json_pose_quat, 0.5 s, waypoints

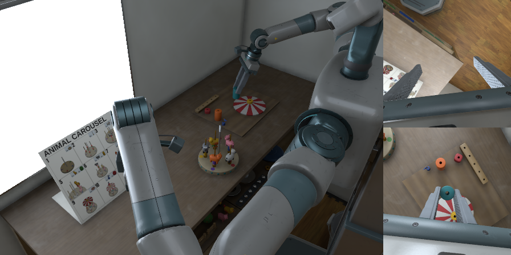R 533 -424 915, 24 19 -95, 64 -77 1, 33. L 384 480 1154, 0 0 -100, -55 83 0, 128. Base. Camera 19 877 1818, 39 -67 -63, -86 -50 -1
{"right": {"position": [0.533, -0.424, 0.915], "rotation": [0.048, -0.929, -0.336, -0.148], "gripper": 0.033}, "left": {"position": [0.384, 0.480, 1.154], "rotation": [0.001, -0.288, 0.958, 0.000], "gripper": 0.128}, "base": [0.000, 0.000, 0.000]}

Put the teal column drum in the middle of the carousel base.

{"right": {"position": [0.488, -0.221, 0.987], "rotation": [0.068, -0.893, -0.422, -0.140], "gripper": 0.024}}
